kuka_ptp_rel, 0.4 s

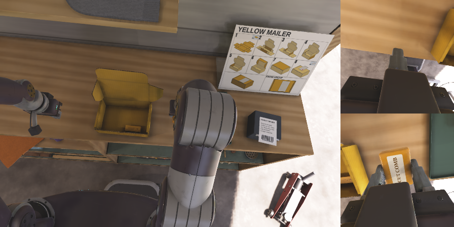R joints 5 31 8 115 3 16 -9, 459 -218 106, 18 0 -98, 4 -100 1, 54. L joints 10 28 3 124 3 18 -14, 409 248 121, 10 0 -99, -2 -100 0, 0. Torso joints 746. Base. Camera 160 -134 844, 37 -6 -93, 5 -100 8

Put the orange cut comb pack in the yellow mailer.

R: PTP_REL {A1 -15.06, A2 0.49, A3 -0.29, A4 -2.63, A5 -10.27, A6 2.47, A7 26.61}
R: GRIP(48.5)
L: GRIP(0.3)
